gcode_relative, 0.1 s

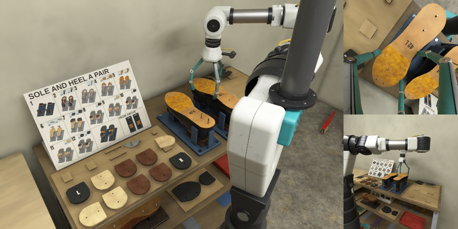R 351 -436 147, -2 2 -100, 19 98 1, 117, tips 0 -70 199, 51 29 200, -56 35 200. Base. Camera -67 510 823, 42 -66 -62, -84 -54 0

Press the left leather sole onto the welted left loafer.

G91 G1 X0.0 Y0.1 Z-2.6 A0.0 B0.0 C0.0 S101.8
